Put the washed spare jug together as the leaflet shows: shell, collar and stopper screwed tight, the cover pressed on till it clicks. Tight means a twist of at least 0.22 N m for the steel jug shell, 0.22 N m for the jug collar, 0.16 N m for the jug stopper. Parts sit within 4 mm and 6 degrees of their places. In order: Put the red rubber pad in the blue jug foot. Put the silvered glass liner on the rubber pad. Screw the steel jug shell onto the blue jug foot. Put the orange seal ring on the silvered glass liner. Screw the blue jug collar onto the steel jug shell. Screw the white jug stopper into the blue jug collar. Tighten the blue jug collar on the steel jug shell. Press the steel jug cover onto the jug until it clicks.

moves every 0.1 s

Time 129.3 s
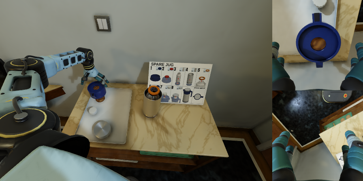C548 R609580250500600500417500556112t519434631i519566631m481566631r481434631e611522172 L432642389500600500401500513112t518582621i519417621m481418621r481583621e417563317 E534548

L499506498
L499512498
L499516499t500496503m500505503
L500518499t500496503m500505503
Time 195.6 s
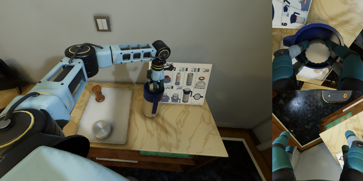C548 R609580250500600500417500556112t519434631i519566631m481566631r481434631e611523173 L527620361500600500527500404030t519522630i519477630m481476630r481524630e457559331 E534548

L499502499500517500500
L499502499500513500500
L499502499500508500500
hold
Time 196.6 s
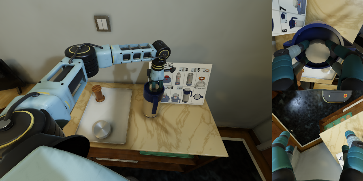C548 R609580250500600500417500556112t519434631i519566631m481566631r481434631e611523173 L527620360500600500510500400030t520522630i519477630m481476630r481524630e457559331 E534548

L499503499500518500500i501535482m501536481r501465482
L499503499500521500500i501535482m501536481r501464482
L498503499500519500500i501535482m501536481r501464482
Li501535482m501536481r501465482
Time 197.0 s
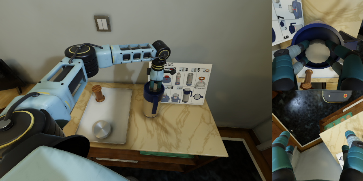C548 R609580250500600500417500556112t519434631i519566631m481566631r481434631e611523173 L527620360500600501489501401030t520522630i519477630m481476630r481524630e457559331 E534548

Li501536482m501536482r501465482
Li501536482m501536482r501465482
Li502536482m502536482r502464482
Li502536482m502536482r502464482
L499503500500502500500t498478492i502536482m502536482r502464482
L499503500500507500500i502536482m502536482r502464482
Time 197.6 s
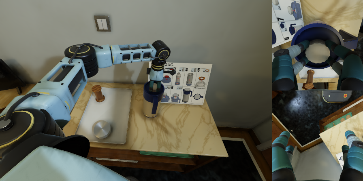C548 R609580250500600500417500556112t519434631i519566631m481566631r481434631e611523173 L527620361500600501486501401030t519522630i519477630m481476630r481524630e457559331 E534548

L498503500500513500500i502535482m502536482r502464482
L498503499500517500500i502535482m502536482r502464482
L498503499500518500500i502535482m502536482r502464482
L498503499500513500500i502535482m502536482r502464482
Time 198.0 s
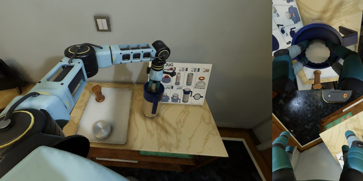C548 R609580250500600500417500556112t519434631i519566631m481566631r481434631e611523173 L527620361500600501470501405030t519522630i519477630m481476630r481524630e457559331 E534548

Li502536482m502536482r502464482
Li502536482m502536482r502464482
Li502535482m502536482r502464482
Li502535482m502536482r502464482
L499503500i502535482m502536481r502464482
Li502536482m502536481r502464482
Li502535482m502536482r502464482
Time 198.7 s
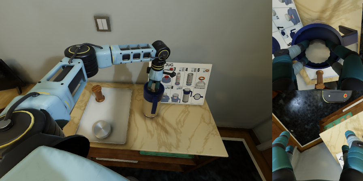C548 R609580250500600500417500556112t519434631i519566631m481566631r481434631e611523173 L527620361500600501466501406030t519522630i519477630m481476630r481524630e457559331 E534548

L498503500500504500500i502535482m502536482r502464482
L498503500500510500500i502535482m502536482r502464482
L499503500500515500500i502535482m502536481r502464482
L499503500500518500500i502536482m502536481r502464482
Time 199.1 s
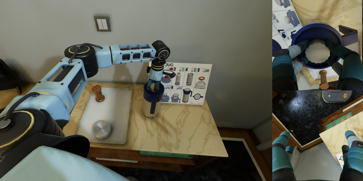C548 R609580250500600500417500556112t519434631i519566631m481566631r481434631e611523173 L527620361500600500457501410030t519522630i519477630m481476630r481524630e457559331 E534548

L499503500500516500500i502536482m502536481r502464482
Li502535482m502536481r502464482
Li502535482m502536482r502464482
Li502535482m502536481r502464482
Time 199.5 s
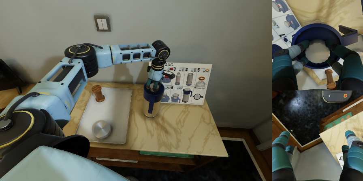C548 R609580250500600500417500556112t519434631i519566631m481566631r481434631e611523173 L527620361500600500448501415030t519522630i519477630m481476630r481524630e457559331 E534548

Li502536482m502536481r502464482
Li502536482m502536481r502464482
Lt499483495i502528488m502528488r502472488
L498502499t500494498i501510497m501510497r501490497
L498501499t500501500i500499500m500499500r500501500
Lt500503500i500497500m500497500r500503500
L498500499t499505500i500496500m500496500r500504500
L498498499t499507500i500495500m500495500r500506500
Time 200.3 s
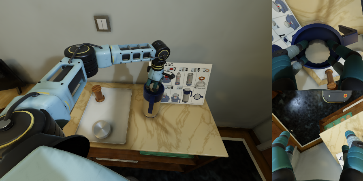C548 R609580250500600500417500556112t519434631i519566631m481566631r481434631e611523172 L527620360500600500447500415038t519527630i519472630m481472631r481528630e456559331 E534548

L499497499t499507501i500494501m500494501
Lt499504501i500496501m500497501r500503501
L499498499t500501500i500499500
Lt500499500r500500501
L499499499m500501500
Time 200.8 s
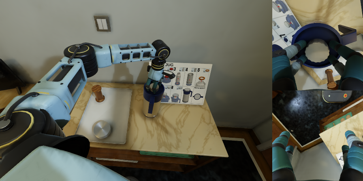C548 R609580250500600500417500556112t519434631i519566631m481566631r481434631e611523172 L527619360500600500447500415046t519531631i519469631m481469631r481531631e456558331 E534548

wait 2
Lt500495500i500505500m500505500r500495500
hold
Lt500495500m500506499r500494499
Lt500495500i500505500m500506499r500494499
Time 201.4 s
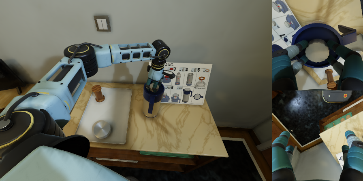C548 R609580250500600500417500556112t519434631i519566631m481566631r481434631e611523172 L527619360500600500447500415038t519526631i519473631m481473631r481527631e456558331 E534548

Lt500495500i500499500m500501500r500494500
Lt500496499i500506499m500506499r500494499
Lt500487495i500521493m500522493r500480493
Lt500479491i500535485m500536484r500468485
Lt500476490i500538482m500539481r500464482
Li500536482
Li500535483m500537482
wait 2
L499502499
L499504499
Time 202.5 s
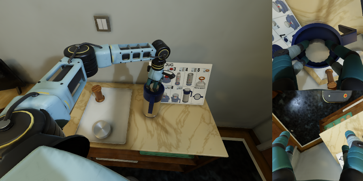C548 R609580249500600500417500556112t519434631i519566631m481566631r481434631e611523172 L527619360500600501447501415030t520522630i519476630m481476631r481523630e456558331 E534548

L499504499500503500500
L499504500500505500500
L499504500499508500500
L499504500499509500500
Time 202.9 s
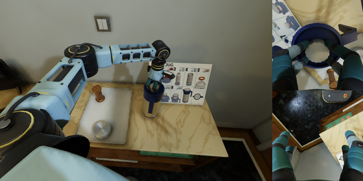C548 R609580250500600500417500556112t519434631i519566631m481566631r481434631e611523173 L527620361501600501443501418030t520522630i519476630m481476631r481523630e457559331 E534548

L498504500499509501500
L498504499500508501500
L498504499500506500500
hold
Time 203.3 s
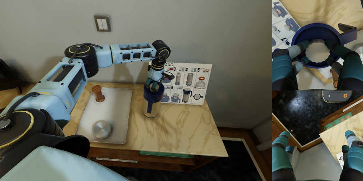C548 R609580250500600500417500556112t519434631i519566631m481566631r481434631e611523173 L527620361500600501437501422029t520522630i519476630m481477631r481523630e457559331 E534548

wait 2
L498502500t499489496i500519493m500519493r500481493
L498501499t501500500i500501500m500501500r500501500
L499500499t500502500i500498500m500498500r500502500
L499499499t500504500i500496500m500496500r500504500
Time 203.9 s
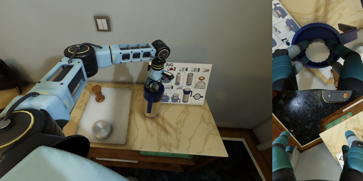C548 R609580250500600500417500556112t519434631i519566631m481566631r481434631e611523173 L527619361500600500436501423033t521524630i519474631m481475631r481525631e456559331 E534548

Lt499511500i500490500m500489500r500510500
L498498499t499526501i500475500m500475500r500525500
Lt498533501i500467500m500467500r500533500
Lt499531499i500466497m500467497r500533498
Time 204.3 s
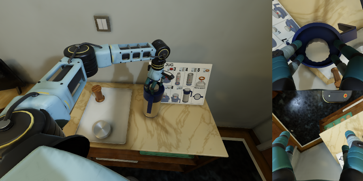C548 R609580250500600500417500556112t519434631i519566631m481566631r481434631e611523172 L527619360500600500436501424068t520542632i519458632m481460632r481541632e456558331 E534548

L499500499t499531495i500469496m500465494r500531496
Lt499535492i500460491m500458490r500538491
Lt500540487i500454486m500452485r500543486
Lt500545482i500448480m500446479r500548481
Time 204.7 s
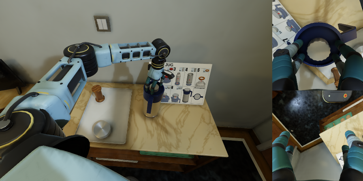C548 R609580250500600500417500556112t519434631i519566631m481566631r481434631e611523173 L527618361501600500436501423069t517546635i519461636m481462636r481543635e456558331 E534548

Lt501549478i500443475m500442474r500552477
Lt502551475i500440471m500438470r500555473
L497500499t502554471i500436467m500435466r500557470
L497494499i500432462m500432462r500559466
L494484497t503554470i500431459m500431459r500562462
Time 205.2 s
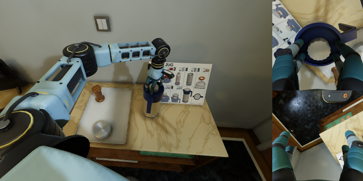C548 R609580250500600500417500556112t519434631i519566631m481566631r481434631e611523172 L527618361501600501436501424068t517546636i519462637m481462638r481544637e456558331 E534548

L490473495499500501500t503554470r500563460
L483470491499495500500t504554470r500563459
L474477487500487500500
L468488483500481500500
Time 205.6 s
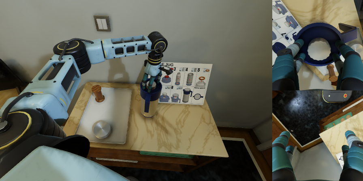C548 R609580249500600500417500556112t519434631i519566631m481566631r481434631e611523172 L521610358501600501442501419068t517546636i519462637m481462638r481544637e450555331 E534548

L465495482500477500500t505553470
L464498482499476500500
L464499481499476501500
L464499481499476501500t506553470
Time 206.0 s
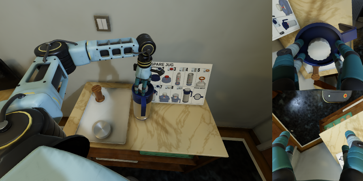C548 R609580249500600500417500556112t519434631i519566631m481566631r481434631e611523172 L510610351500600501466501406068t517546637i519462637m481462638r481544637e438555328 E534548

L465499481499476501500t506553470
L465500481499476500500t507553470
L465501481499476500500t507553470
L465501481499476500500
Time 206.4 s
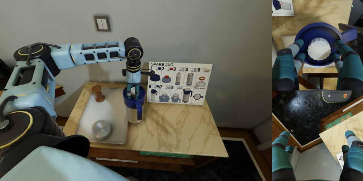C548 R609580249500600500417500556112t519434631i519566631m481566631r481434631e611523172 L498611346500600501493501400068t517546637i519462637m481462638r481544637e426555324 E534548

L465501481499476500500t508553470
L465502482500476500500
L464504482500476501500
L465507483499476501500t509553470
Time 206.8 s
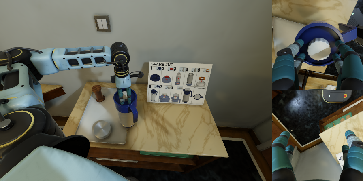C548 R609580250500600500417500556112t519434631i519566631m481566631r481434631e611523172 L487613340500600501522501402068t517546637i519462637m481462638r481544637e415555317 E534548

L467510483499476501500
L470516484499476500500
L471523485499477501500t510553469
L471532485498477502500
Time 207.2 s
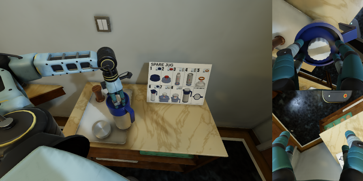C548 R609580250500600500417500556112t519434631i519566631m481566631r481434631e611523174 L477615337504600503548500412068t517546637i519462637m481462638r481544637e405554309 E534548

L471541486497477504500
L502502504500501500500t511548475i500436466m500435466r500559466
hold
hold
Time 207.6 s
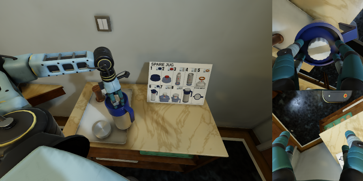C548 R610580250500600500417500556112t519434631i519566631m481566631r481434631e612522173 L477614336505600502549499413068t517546637i519462638m481462638r481544637e404554306 E534548

Lm500435465
Lt512548475m500435465
Lm500435465
Lm500435465
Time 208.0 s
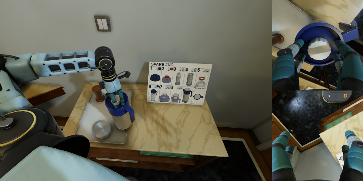C548 R609580250500600500417500556112t519434631i519566631m481566631r481434631e611522173 L477614337504600502549499413068t517546637i519462638m481462638r481545637e404554307 E534548

hold
Lt513547475
L501500499
L501497499
L503493500
L506488502501500500500t514547475
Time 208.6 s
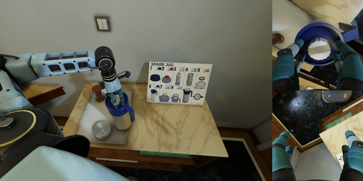C548 R609580250500600500417500556112t519434631i519566631m481566631r481434631e611522173 L477614336504600502549499413068t517546637i519462638m481462638r481545637e404554307 E534548

L511488505500500501500
L517491507
L523495509499500502500
L525497511
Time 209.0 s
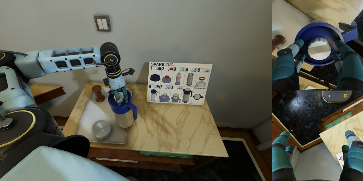C548 R609580250500600500417500556112t519434631i519566631m481566631r481434631e611522172 L482611339502600501549500413068t517546637i519462638m481462638r481545637e409554312 E534548

L526497511500500502500
L526497511500500502500
L525497510
L525496510
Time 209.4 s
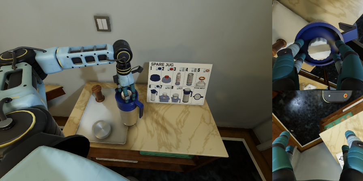C548 R609580250500600500417500556112t519434631i519566631m481566631r481434631e611522172 L491612343499600500549500413068t517546637i519462638m481462638r481545637e418556319 E534548

L525496510
L525496510
L525497510
L524498510e524499511
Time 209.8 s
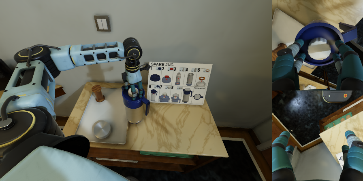C548 R609580249500600500417500556112t519434631i519566631m481566631r481434631e611523172 L499611347499600500549500413068t517546637i519462638m481462638r481545637e426557324 E534548

L523500510e524499510
L522503510e524501509
L521506509e523502508
L522506509
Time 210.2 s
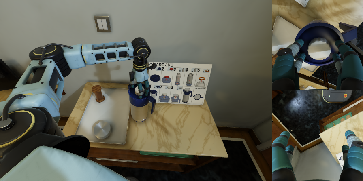C548 R609580249500600500417500556112t519434631i519566631m481566631r481434631e611523172 L507613351499600500549500413068t517546637i519462638m481462638r481545637e434557327 E534548

L522505509
L523503510
L523501510
L524500511
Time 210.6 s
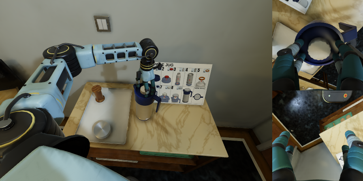C548 R609580249500600500417500556112t519434631i519566631m481566631r481434631e611523172 L515616355499600500549500413068t517546637i519462638m481462638r481545637e443558329 E534548

L524499511
L523499511
L521500510
L517501508
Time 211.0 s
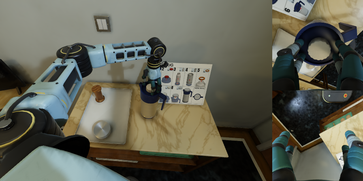C548 R609580249500600500417500556112t519434631i519566631m481566631r481434631e611523172 L523617359499600500549500413068t517546637i519462638m481462638r481545637e452559330 E534548

L511502505
L505504502
hold
hold
